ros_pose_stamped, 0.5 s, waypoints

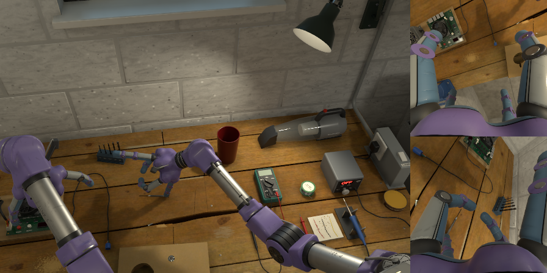R 878 -112 992, 59 57 -57, 70 -71 1, 21, tips 0 -21 162, 141 0 162, 0 20 162, -139 0 163. L 826 196 1199, 16 -9 -98, -15 -99 7, 195, tips 0 110 179, 110 0 179, 0 -110 179, -110 0 179. Camera 82 291 2154, 50 -45 -74, -66 -75 1
right_pose: {position: {x: 0.8778, y: -0.1121, z: 0.9923}, orientation: {x: -0.820, y: -0.336, z: -0.430, w: 0.172}}
right_gripper: {position: 0.0211}
right_thumb: {thumb_x: 0.0000, thumb_y: -0.0210, thumb_z: 0.1623}
right_index: {index_x: 0.1409, index_y: -0.0003, index_z: 0.1622}
right_middle: {middle_x: -0.0003, middle_y: 0.0197, middle_z: 0.1623}
right_ring: {ring_x: -0.1394, ring_y: -0.0002, ring_z: 0.1633}
left_pose: {position: {x: 0.8263, y: 0.1964, z: 1.1992}, orientation: {x: 0.993, y: -0.070, z: 0.081, w: 0.039}}
left_gripper: {position: 0.1954}
left_thumb: {thumb_x: 0.0000, thumb_y: 0.1098, thumb_z: 0.1788}
left_index: {index_x: 0.1099, index_y: 0.0000, index_z: 0.1788}
left_middle: {middle_x: 0.0000, middle_y: -0.1098, middle_z: 0.1788}
left_ring: {ring_x: -0.1099, ring_y: 0.0000, ring_z: 0.1788}

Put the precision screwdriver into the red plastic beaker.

right_pose: {position: {x: 0.8247, y: -0.1592, z: 0.9886}, orientation: {x: -0.820, y: -0.338, z: -0.427, w: 0.178}}
right_gripper: {position: 0.0217}
right_thumb: {thumb_x: 0.0000, thumb_y: -0.0209, thumb_z: 0.1625}
right_index: {index_x: 0.1456, index_y: -0.0003, index_z: 0.1575}
right_middle: {middle_x: -0.0003, middle_y: 0.0210, middle_z: 0.1629}
right_ring: {ring_x: -0.1503, ring_y: -0.0001, ring_z: 0.1527}
left_pose: {position: {x: 0.8265, y: 0.1966, z: 1.1990}, orientation: {x: 0.994, y: -0.070, z: 0.081, w: 0.038}}
